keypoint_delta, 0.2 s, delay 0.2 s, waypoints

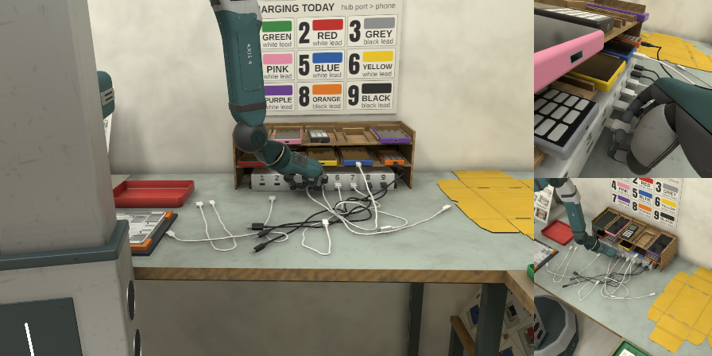R 90 346 1047, 8 85 53, 99 -3 -10, 3, tips 18 34 107, 18 61 108, 6 45 63. Base. Camera 1178, -1 29 96, 100 3 0

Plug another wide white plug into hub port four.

R500501496503500500494501501t502520487i503481488m500500500 B500500500
